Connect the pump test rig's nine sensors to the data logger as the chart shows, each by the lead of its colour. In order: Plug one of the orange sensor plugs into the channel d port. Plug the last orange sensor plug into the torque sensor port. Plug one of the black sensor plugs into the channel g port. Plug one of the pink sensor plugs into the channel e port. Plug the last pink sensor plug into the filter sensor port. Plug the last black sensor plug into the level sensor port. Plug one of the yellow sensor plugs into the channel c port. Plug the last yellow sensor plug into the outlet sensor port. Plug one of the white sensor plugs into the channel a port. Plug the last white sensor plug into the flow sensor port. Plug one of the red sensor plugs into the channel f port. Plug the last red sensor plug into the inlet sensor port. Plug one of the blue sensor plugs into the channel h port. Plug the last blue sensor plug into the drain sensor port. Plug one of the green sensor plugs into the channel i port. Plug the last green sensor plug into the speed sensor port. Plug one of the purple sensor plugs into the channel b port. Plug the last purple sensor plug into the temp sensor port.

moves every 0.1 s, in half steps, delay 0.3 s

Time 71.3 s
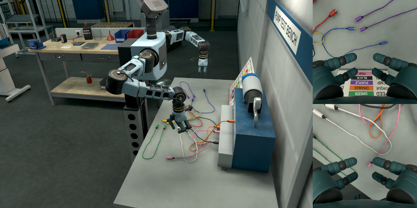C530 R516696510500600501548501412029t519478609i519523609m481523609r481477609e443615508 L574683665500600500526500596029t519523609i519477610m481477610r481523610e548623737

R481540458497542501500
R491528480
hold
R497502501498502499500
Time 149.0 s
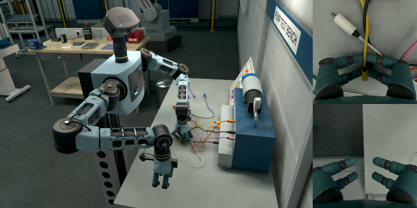C530 R495683416500600500527500596029t519478609i519523609m481523609r481477609e420615408 L524729537501600501579500438000t519508608i519492608m481488608r481512608e527649610

L515400542
L509440528
hold
L500492504
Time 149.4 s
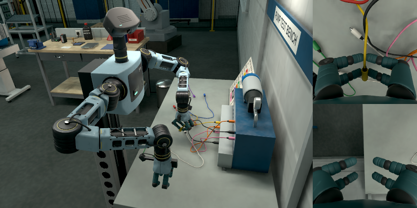C530 R495683416500600500527500596029t519478609i519523609m481523609r481477609e420615408 L526709543501600500579499438000t519508608i519492608m481488608r481512608e527639619

hold
hold
hold
L511488516500486500500
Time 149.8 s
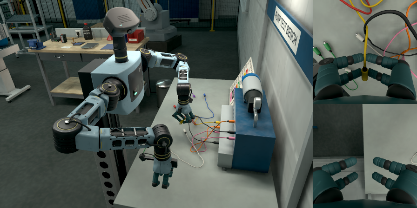C530 R495683416500600500527500596029t519478609i519523609m481523609r481477609e420615408 L527704545501600501579500438000t519508608i519492608m481488608r481512608e527638621

L526476530499470502500
L542462546497450501500
L549456555497436501500
L549454558500426500500
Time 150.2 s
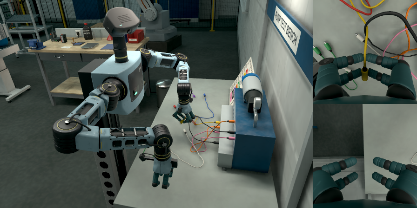C530 R495683416500600500527500596029t519478609i519523609m481523609r481477609e420615408 L528703546501600501581500441000t519508608i519492608m481488608r481512608e527638621

L548456557500420500500e476466544
L545460553500418500500
L544464547500418500500
L543468545500420500500
